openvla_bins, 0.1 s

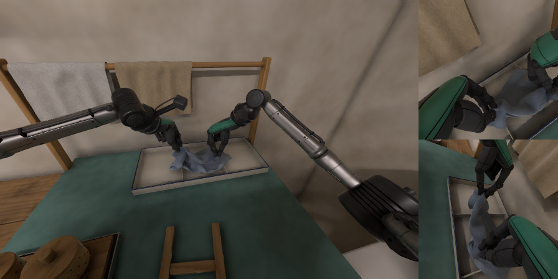R 28 45 523, -4 89 45, -90 -23 37, 0, tips 14 40 125, 24 49 125, 6 52 126, -10 43 56, -22 42 51. L -106 28 500, 26 79 55, 7 55 -83, 0, tips 16 -41 123, 24 -53 125, 6 -53 124, -10 -43 56, -22 -42 51. Base. Head -6 26. Camera 424, 1 -84 -55

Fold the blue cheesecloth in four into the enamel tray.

131 124 126 126 137 133 0 128 128 128 128 128 128 128 128 128 128 128 128 128 128 128 128 126 126 128 128 128 0 128 128 128 128 128 128 128 128 128 128 128 128 128 128 128 128 128 128 128 128
